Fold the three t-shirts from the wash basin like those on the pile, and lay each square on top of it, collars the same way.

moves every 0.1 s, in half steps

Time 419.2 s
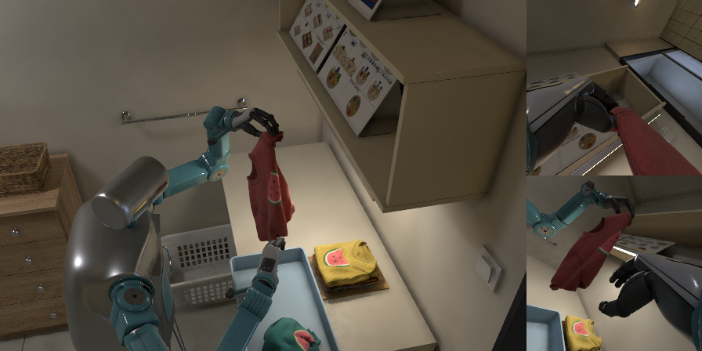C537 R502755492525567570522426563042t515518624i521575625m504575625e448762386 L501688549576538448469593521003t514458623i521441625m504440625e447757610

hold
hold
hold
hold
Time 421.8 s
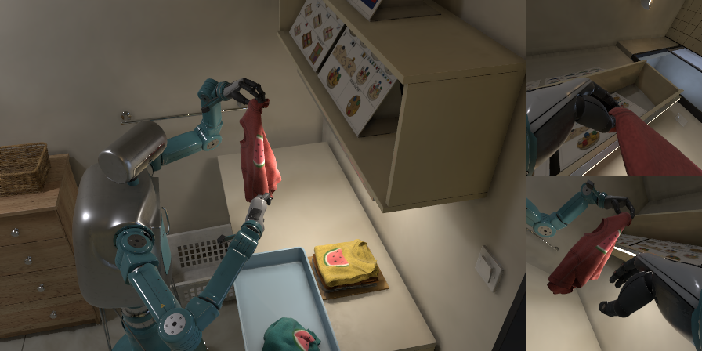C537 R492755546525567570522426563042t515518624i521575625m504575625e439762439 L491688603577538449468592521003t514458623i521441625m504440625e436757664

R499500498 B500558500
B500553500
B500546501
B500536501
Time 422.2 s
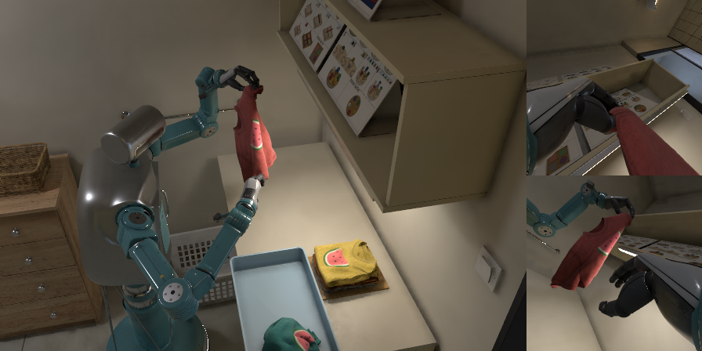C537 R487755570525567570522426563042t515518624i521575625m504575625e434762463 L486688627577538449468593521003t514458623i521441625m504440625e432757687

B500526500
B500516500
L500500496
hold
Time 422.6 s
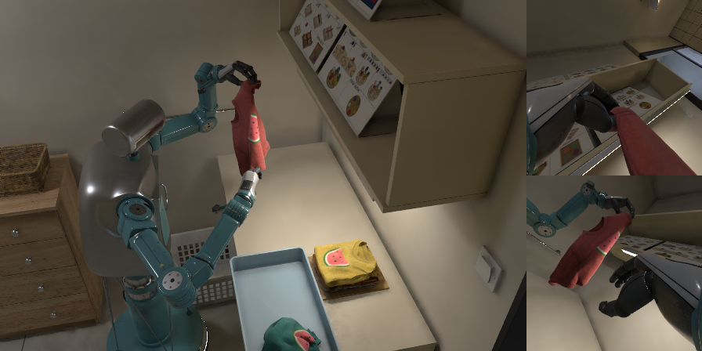C537 R486755578525567570522426563042t515518624i521575625m504575625e433762471 L485688634577538449468593521003t514458623i521441625m504440625e430757695

hold
hold
hold
hold
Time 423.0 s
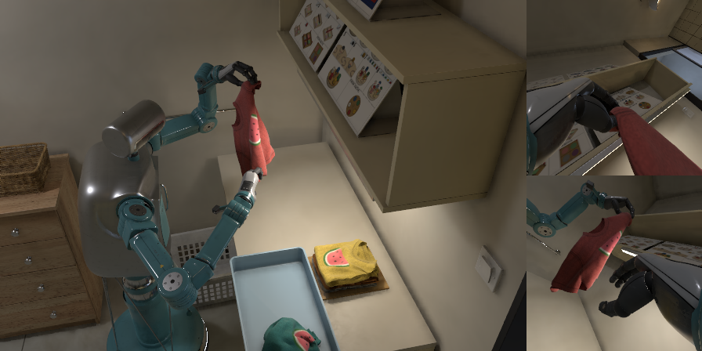C537 R486755577525567570522426563042t515518624i521575625m504575625e433762470 L485688634577538449468592521003t514458623i521441625m504440625e430757695

hold
hold
hold
hold
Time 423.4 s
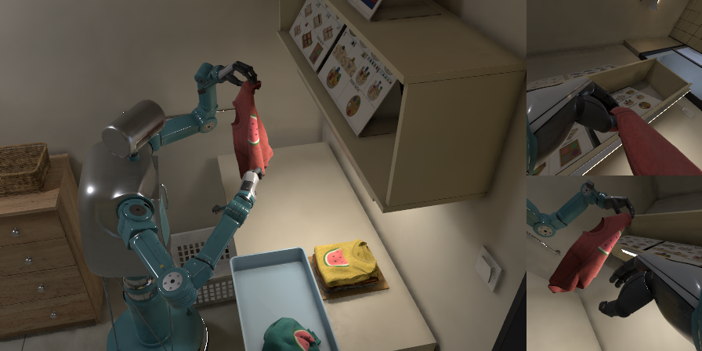C537 R486755577525567570522426563042t515518624i521575625m504575625e433762470 L485688634577538449468592521003t514458623i521441625m504440625e430757695

hold
hold
hold
hold
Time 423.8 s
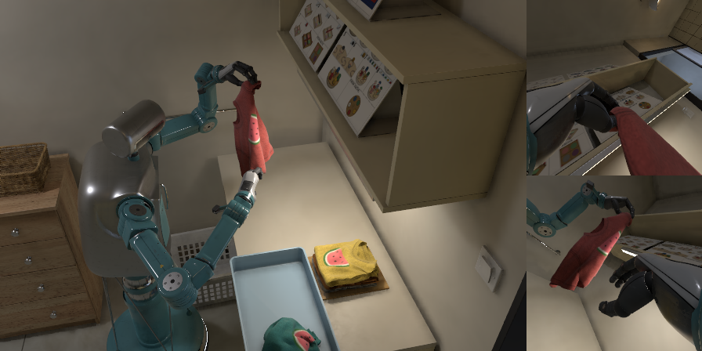C537 R486755577525567570522426563042t515518624i521575625m504575625e433762470 L485688634577538449468592521003t514458623i521441625m504440625e430757695

hold
hold
hold
hold
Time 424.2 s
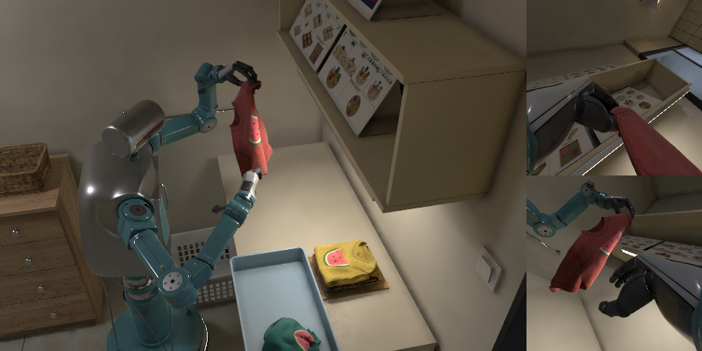C537 R486755577525567570522426563042t515518624i521575625m504575625e433762470 L485688634577538449468592521003t514458623i521441625m504440625e430757695

hold
hold
hold
hold
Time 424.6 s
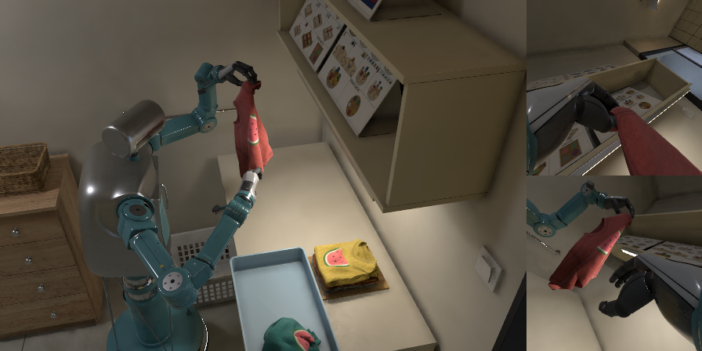C537 R486755577525567570522426563042t515518624i521575625m504575625e433762470 L485688634577538449468592521003t514458623i521441625m504440625e430757695

hold
hold
hold
hold
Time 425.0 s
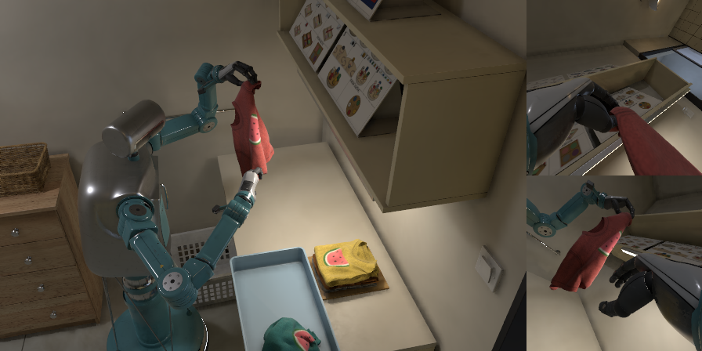C537 R486755577525567570522426563042t515518624i521575625m504575625e433762470 L485688634577538449468592521003t514458623i521441625m504440625e430757695

hold
hold
hold
hold
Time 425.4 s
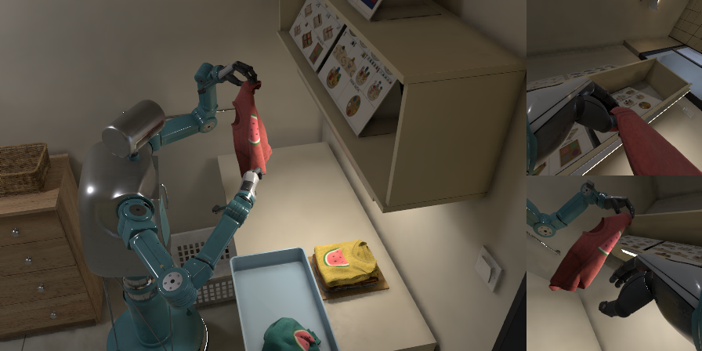C537 R486755577525567570522426563042t515518624i521575625m504575625e433762470 L485688634577538449468592521003t514458623i521441625m504440625e430757695

hold
hold
hold
hold
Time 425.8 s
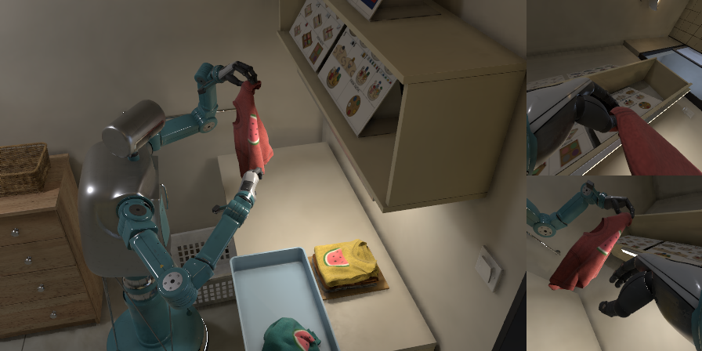C537 R486755577525567570522426563042t515518624i521575625m504575625e433762470 L485688634577538449468592521003t514458623i521441625m504440625e430757695

R501502502499500498500
R499508513493502488500 L506500500500494500500
R498514527486504476500 L513500499500488500500
R498518533483506468500 L514500498500486500500
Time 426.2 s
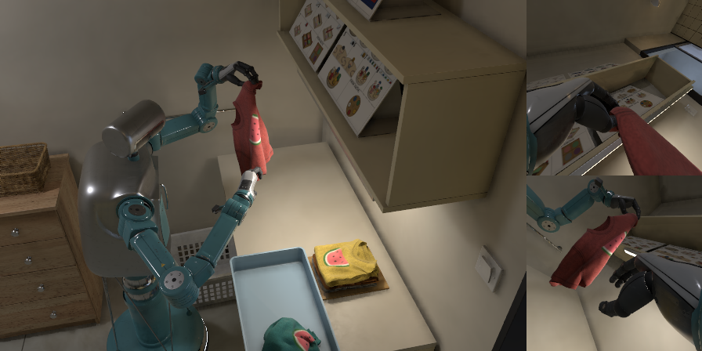C537 R486757580531568566516427567042t515518624i521575625m504575625e434761471 L486688634579538452467592520003t514458623i521441625m504440625e430756694

R499518535483506468500 L514500498500486500500
R497520536483506468500 L514500498500486500500
R497520536483506468500 L514500498500486500500
R499522535483506468500 L513498501500486500500
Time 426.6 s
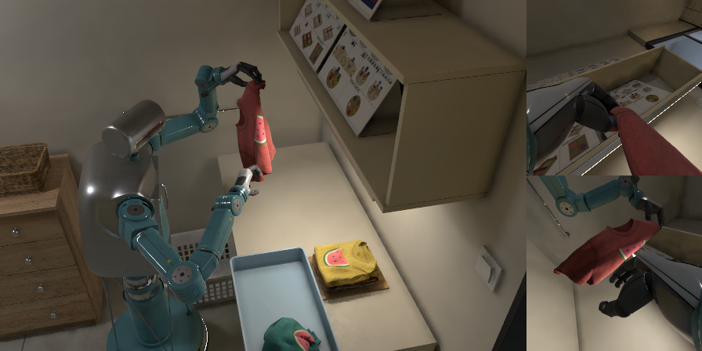C537 R486761587549566556503434575042t515518624i521575625m504575625e439761475 L489688634583538460465592516003t514458623i521441625m504440625e432755692

R500520537485506467500 L513498501501484502500
R500520537485506467500 L514500498501484502500
R499518535482506466500 L514500498500486500500
R498518533482506466500 L514500498500486500500
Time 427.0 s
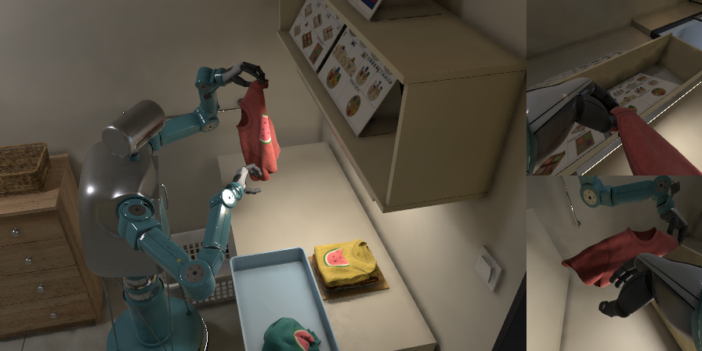C537 R487765593564560548493442581042t515518624i521575625m504575625e446767482 L492688634586539468463592513003t514458623i521441625m504440625e433753690

R497518531483506468500 L515500500500486500500
R494518528483506468500 L514500498502486499500
R492520527483504468500 L514500497500486500500
R488520524483504468500 L512498497500486500500
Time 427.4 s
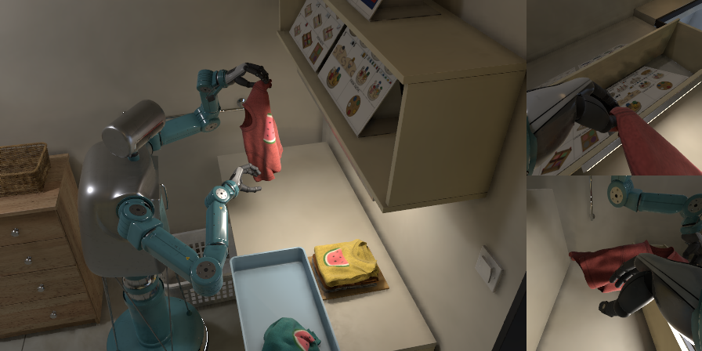C537 R486768600580547537484457589042t515518624i521575625m504575625e451772490 L496688634589539478462592509003t514458623i521441625m504440625e435752687

R486518523483506468500 L514500498501486502500
R486518523483506468500 L514500498501486502500
R488518524483506468500e517518536 L514500498500486500500
R488518524483506468500 L514500497500486500500
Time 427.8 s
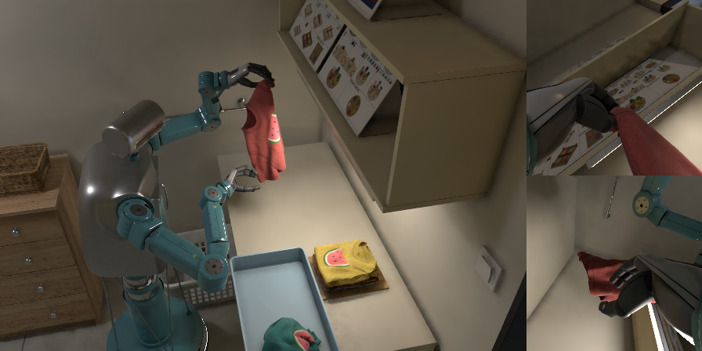C537 R485771604590533530480471594042t515518624i521575625m504575625e454777497 L498688634591540486460592506003t514458623i521441625m504440625e436750684

R486516525483506468500 L514500497500486500500
R486516523484506470500 L514498497500486500500
R486516523484506470500 L514500498501486502500
R487518522483506468500 L514500498501486502500
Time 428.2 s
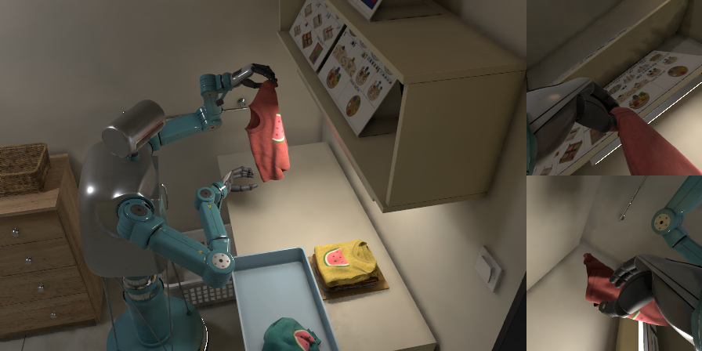C537 R482774608596515523479488597042t515518624i521575625m504575625e457781506 L501688634591540496460591502003t514459623i521441625m504440625e437748681

R487518520484504470500 L513500499500488500500
R492512512490502480500 L508500499500492500500
hold
R500500500
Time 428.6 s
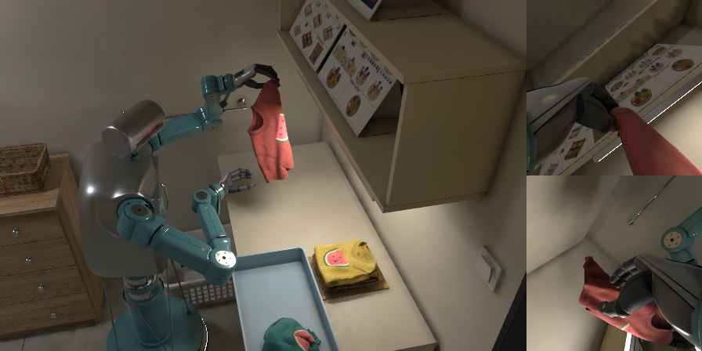C537 R480776612598500519481500598042t515518624i521575625m504575625e457784510 L504688634591541502459591499003t513459623i521441625m504440625e438747679

hold
hold
hold
hold
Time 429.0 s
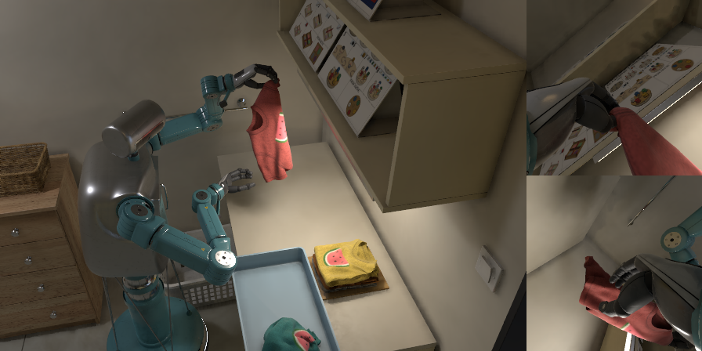C537 R480776612598500520480500598042t515518624i521575625m504575625e457784510 L504688634591541502459591500003t513459623i521441625m504440625e438747679

hold
R499500498
hold
hold
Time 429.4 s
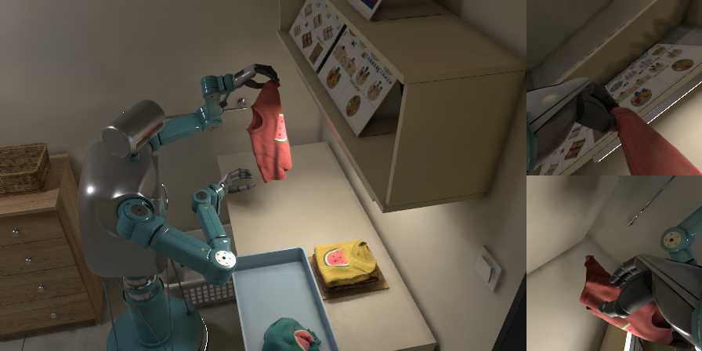C537 R480776611598500520480500598042t515518624i521575625m504575625e457784510 L504688634591541502459591500003t513459623i521441625m504440625e438747679

hold
hold
hold
hold
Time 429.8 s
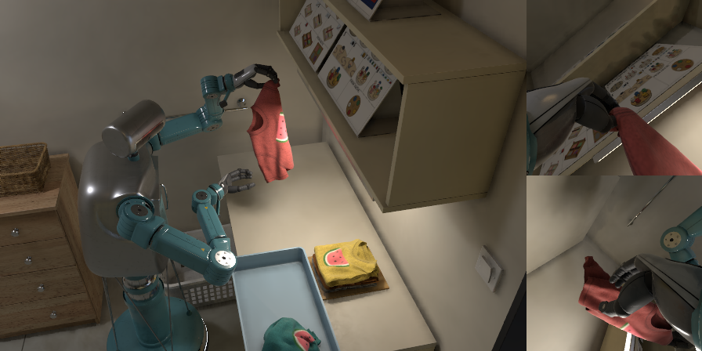C537 R480776611598500520480500598042t515518624i521575625m504575625e457784510 L504688634591541502459591500003t513459623i521441625m504440625e438747679

hold
hold
hold
hold
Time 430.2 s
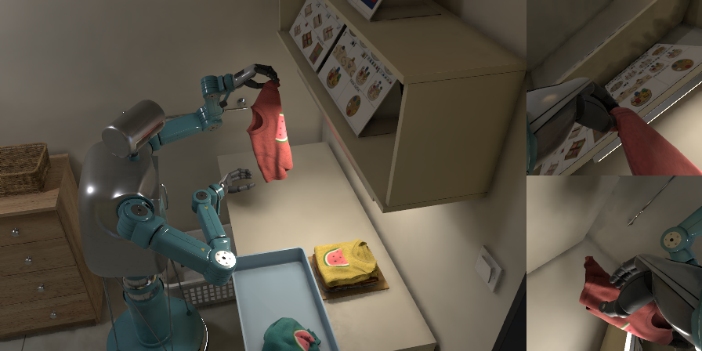C537 R480776611598500520480500598042t515518624i521575625m504575625e457784510 L504688634591541502459591500003t513459623i521441625m504440625e438747679

hold
hold
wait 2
R507508519500508500500t500499500i500502500m500501500
R514514535500514500500t500498500i500503500m500503500
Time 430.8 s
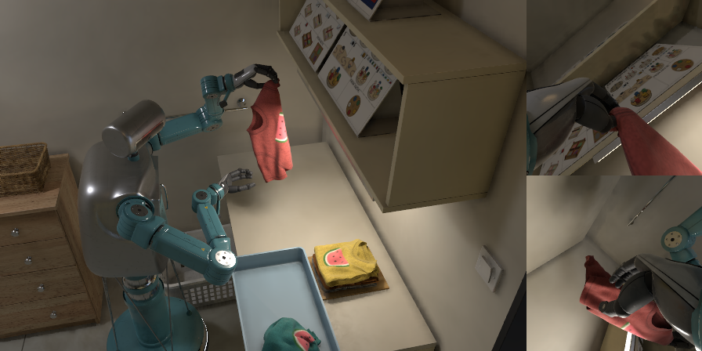C537 R481777612598500518482500598042t515518624i521575625m504575625e458785512 L503688634591541502459591500003t513459623i521441625m504440625e438747679

R518518545500516500500
R517516543500516500500t500497500i500503500m500503500e505514567
R519514537500516500500
R520512533500516500500
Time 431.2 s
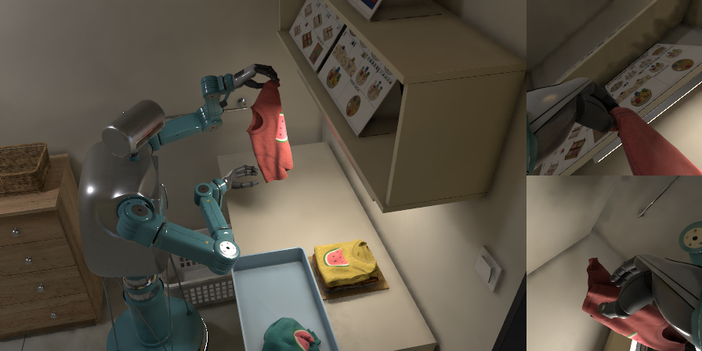C537 R484780620600500507493500600048t515516624i521578625m504579625e459788526 L504688634591541503459591500003t513459623i521441625m504440625e438747679

R522512523
R525510514
R528506506500500500500
R529504501
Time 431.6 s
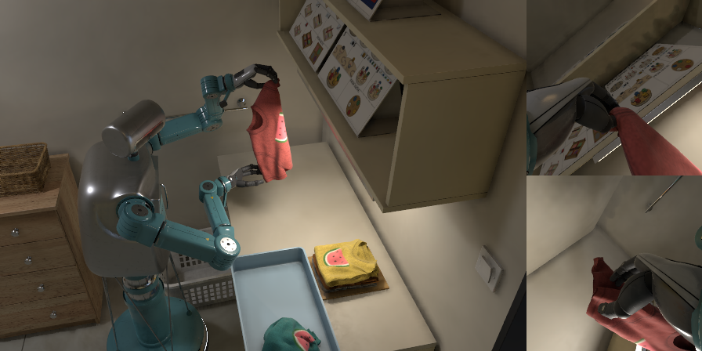C537 R490782624600500501499500600049t515515624i521579625m504579625e459789530 L504688634591541502459591500003t513459623i521441625m504440625e438747679

R529502501
R529502501
R529502503
R527502504
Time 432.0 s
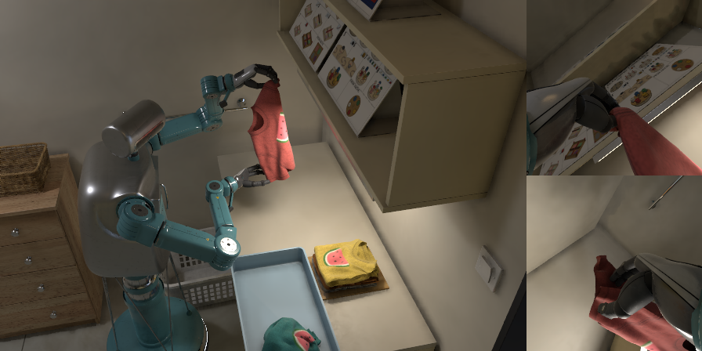C537 R496783625600500501499500600049t515515624i521579625m504579625e459788529 L504688634591541502459591500003t513459623i521441625m504440625e438747679

R518502501
hold
hold
hold
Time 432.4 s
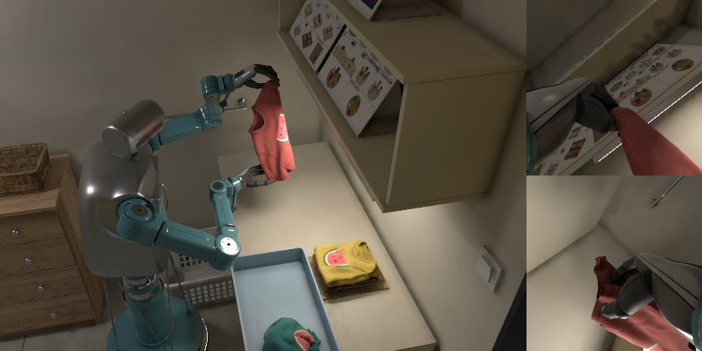C537 R498783625600500502498500600049t515515624i521579625m504579625e459788529 L504688634591541502459591500003t513459623i521441625m504440625e438747679

hold
hold
hold
hold
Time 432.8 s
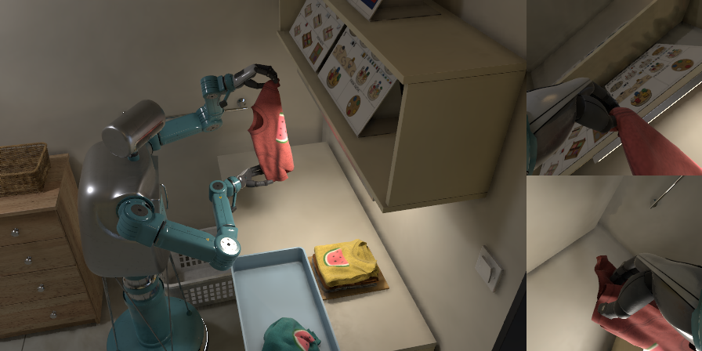C537 R498783625600500502498500600049t515515624i521579625m504579625e459788529 L504688634591541502459591500003t513459623i521441625m504440625e438747679

hold
hold
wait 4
Rt500502500
Rt500506500i500497500m500498500
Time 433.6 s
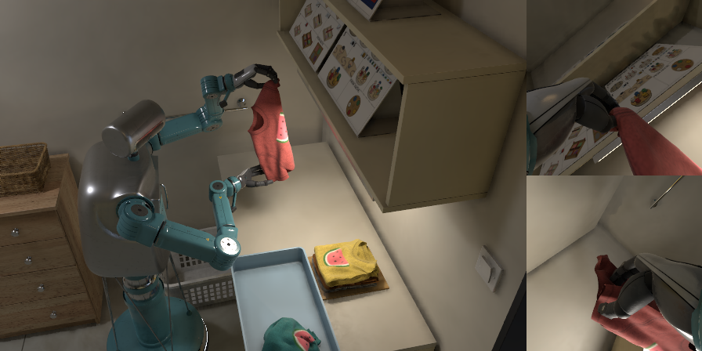C537 R498783625600500502498500600049t515515624i521579625m504579625e459788529 L504688634591541502459591500003t513459623i521441625m504440625e438747679

Rt500503500i500498500
Rt500503500
Rt501508499i500495500m500497500
Rt500501500i500500501m500499500
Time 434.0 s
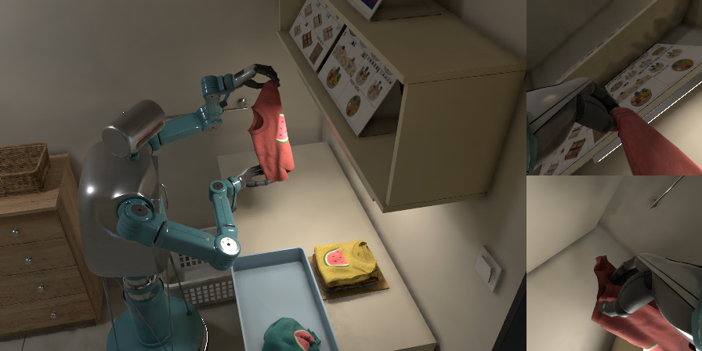C537 R498783625600500502498500600044t515519624i521577625m504577625e459788529 L504688634591541502459591500003t513459623i521441625m504440625e438747679

R497500499t500505500i500497500m500498500
Rt500509498i499493499m500495499
Rt501515497i499489498m500494499
Rt501513497i500491498m500494499
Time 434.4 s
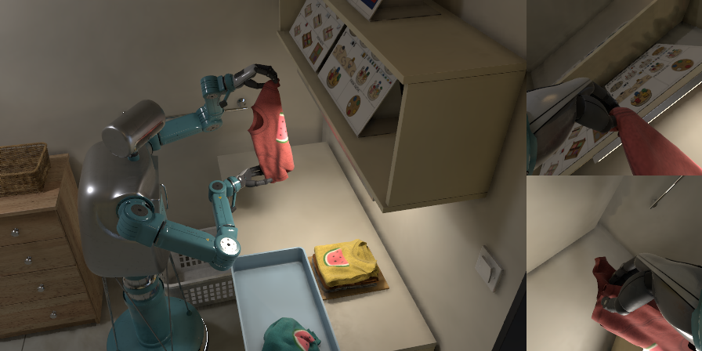C537 R498783625600500502498500600026t516530623i521569624m504572624e459788529 L504688634591541502459591500003t513459623i521441625m504440625e438747679

Rt501509498i500493499m500495499
Rt500506499i500495500m500495500
R497500499i500496500m500496500
Rt500504500i500496500m500496500e504494499
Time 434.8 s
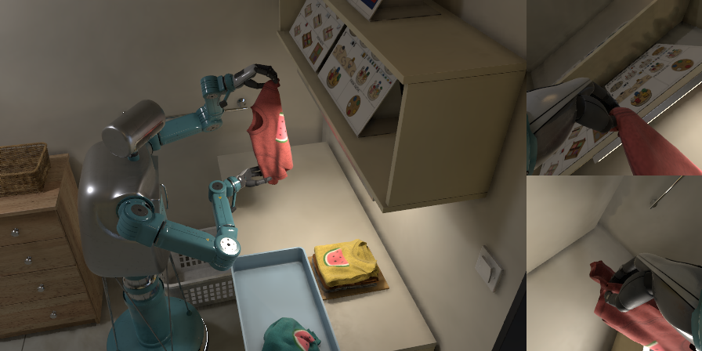C537 R498783625600500502498500600011t516538621i521562624m504567624e459788529 L504688634591541502459591500003t513459623i521441625m504440625e438747679

Rt500504499i500496499m500496499
Rt500505499i500496499m500496499
R497498499t500505499i500496499m500496500
Ri500496499
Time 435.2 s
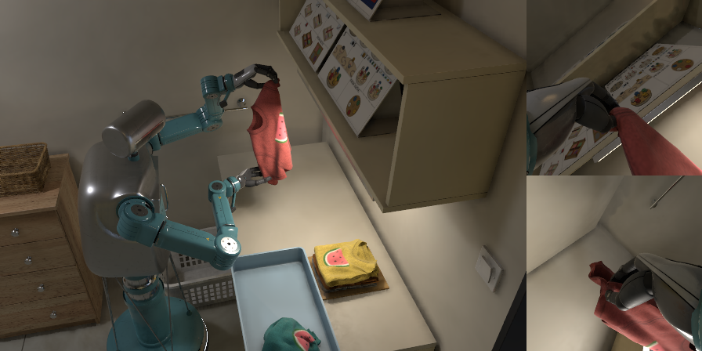C537 R497783624600500502498500600005t516541621i521560624m504562624e460787529 L504688634591541502459591500003t513459623i521441625m504440625e438747679

Rt500505499i500495499m500497500
Rt500506498i500494498m500497499
hold
Ri499493498m500497499
R497500499
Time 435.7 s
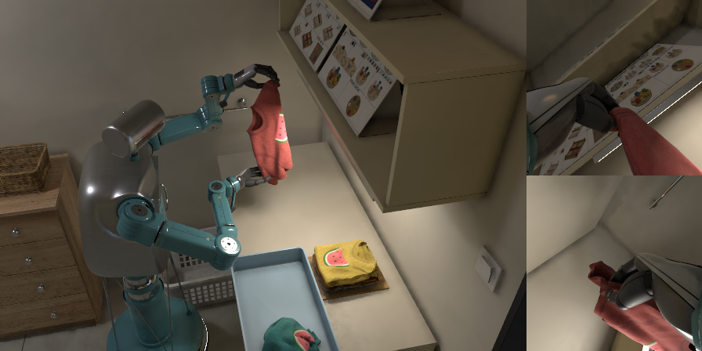C537 R497783624600500502498500600003t517542621i521560624m504560624e460787529 L504688634591541502459591500003t513459623i521441625m504440625e438747679

hold
Rt500507498
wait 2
Rm500497499
Ri500493498
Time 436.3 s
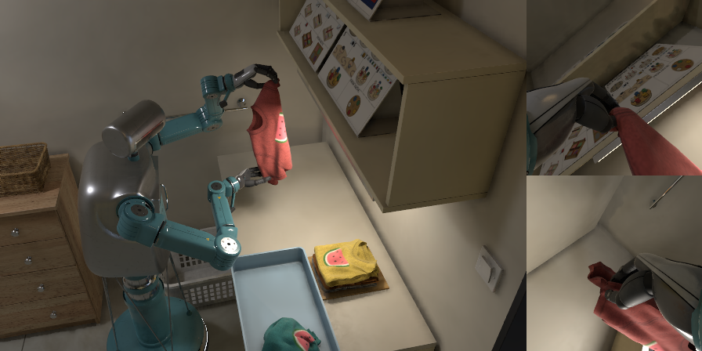C537 R497783624600500502498500600003t516541622i520560624m504559624e459787529 L504688634591541502459591500003t513459623i521441625m504440625e438747679

hold
Rt500508497
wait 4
Rt500505499i500494499m501498500
Rt500503499i500495499
R502500499t500502499i500496499m500499500
Rt499498500i500500499m500502500
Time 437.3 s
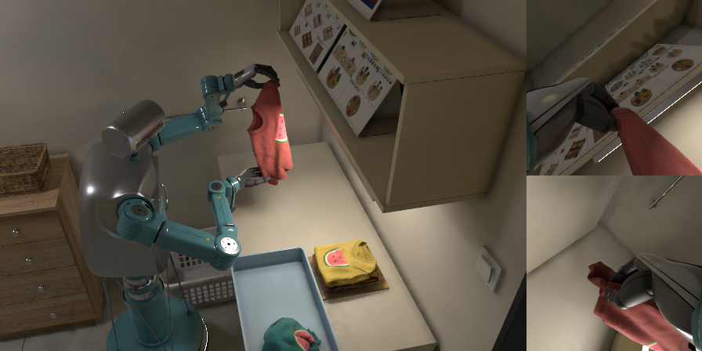C537 R497783624600500502498500600004t516540623i521559625m504559625e459787529 L504688634591541502459591500003t513459623i521441625m504440625e438747679

Rt499491501i500505500m500505500
Rt499488502i500507501m500507501
Rt499488502i500507501
Rt500494501i500503501
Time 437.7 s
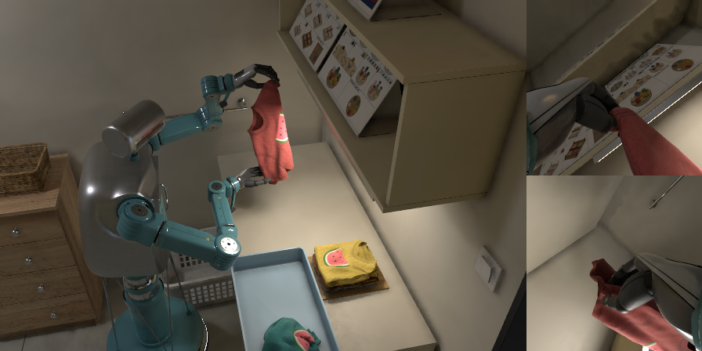C537 R497783624600500502498500600023t515528624i521566625m504566625e459787529 L504688634591541502459591500003t513459623i521441625m504440625e438747679

hold
hold
R499500498t500497500i500503500m500503500
Rt500494500i500506500m500506500
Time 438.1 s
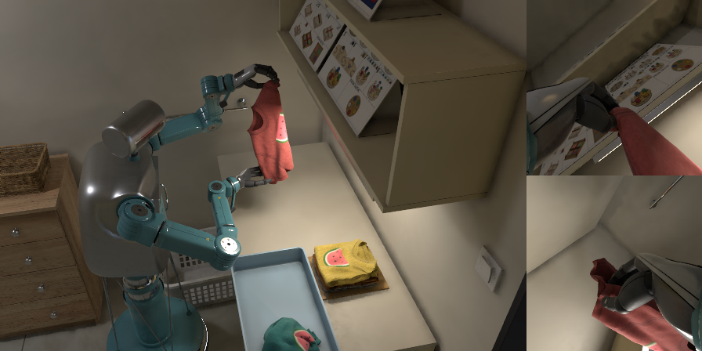C537 R497783624600500502498500600026t515526624i521567626m504568626e459787529 L504688634591541502459591500003t513459623i521441625m504440625e438747679

R497500499
R494500500
R490500502
R487500501
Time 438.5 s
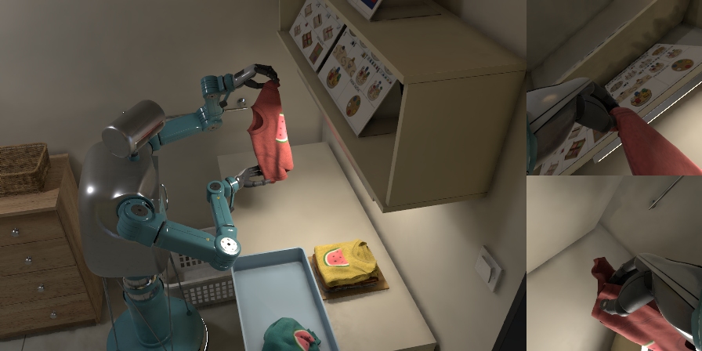C537 R496783624600500502498500600035t515522624i521572626m504572626e459788529 L504688634591541502459591500003t513459623i521441625m504440625e438747679

R488500498
hold
hold
hold
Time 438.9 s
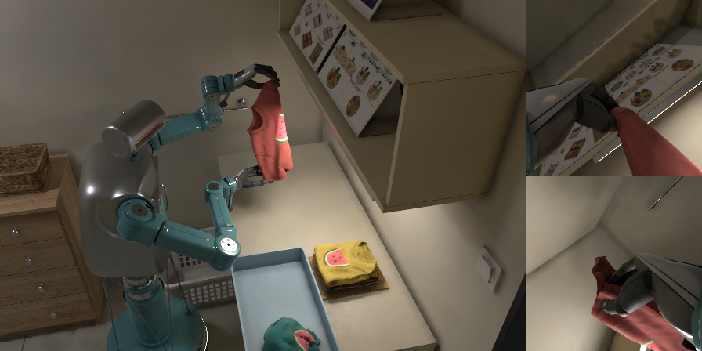C537 R494783624600500502498500600035t515522624i521572626m504572626e459788529 L504688634591541502459591500003t513459623i521441625m504440625e438747679

hold
hold
hold
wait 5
R498494501
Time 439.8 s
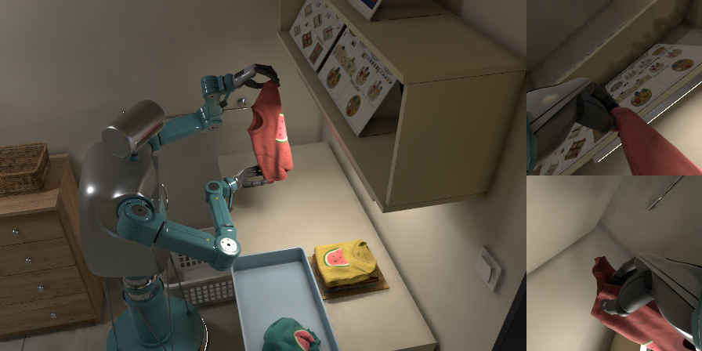C537 R494783624600500502498500600035t515522624i521572626m504572626e459788529 L504688634591541502459591500003t513459623i521441625m504440625e438747679

R498488501
R496486500
R496486500
R496486500
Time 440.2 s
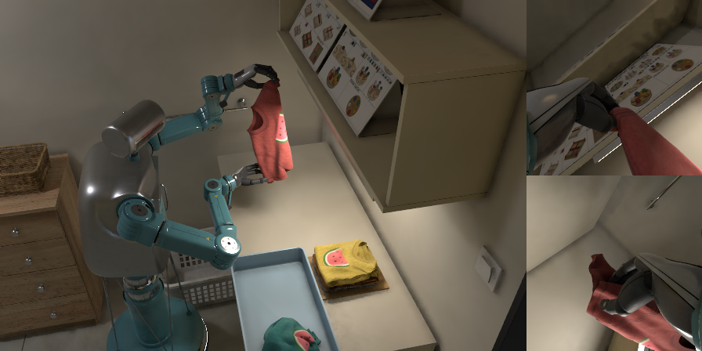C537 R494780624600500502498500600035t515522624i521572626m504572626e460787529 L504688634591541502459591500003t513459623i521441625m504440625e438747679

R497488499
R498492501
hold
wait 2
R499500503t500503500i500497500m500499500
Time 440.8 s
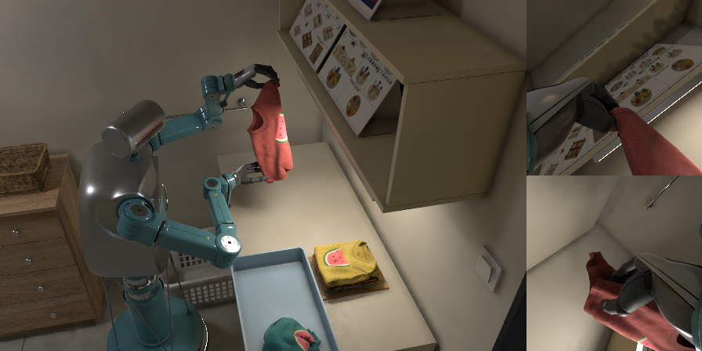C537 R493778624600500502498500600035t515522624i521572626m504572626e460786530 L504688634591541502459591500003t513459623i521441625m504440625e438747679

R498500505t500507499i500494499m500498499
R499500507t500504500i500495500m500495500
Rt500504499i500496499m500498499
R500500504t500500501i500498500m500499500
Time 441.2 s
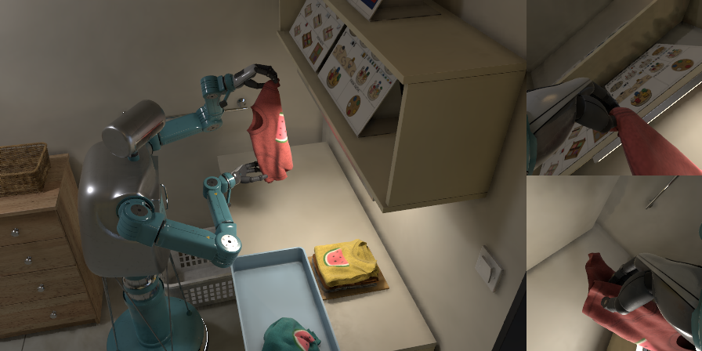C537 R493778625600500502498500600027t515527624i521567626m504569625e460786531 L504688634591541502459591500003t513459623i521441625m504440625e438747679

R500500506t500503500i500495500m500495500
R500500506m500496500
R500500506t500505500i500495500m500496500
Ri500496500m500495500
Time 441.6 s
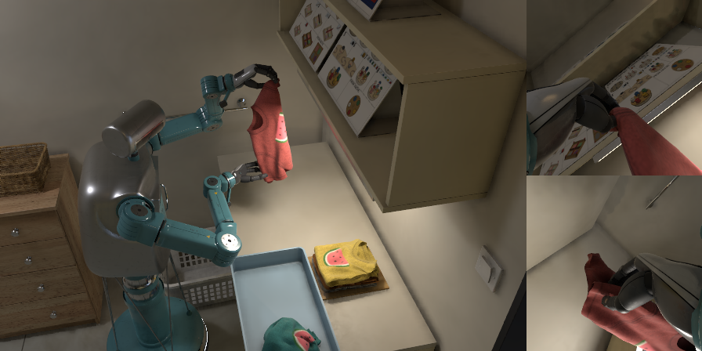C537 R493779626600500502498500600020t515529624i521562626m504565625e460787532 L504688634591541502459591500003t513459623i521441625m504440625e438747679

R500500504t500504500i500495500
R500500506t500504500m500495500
R500500506t500504500i500495500m500495500
R500498504t500504500i500494500m500495500
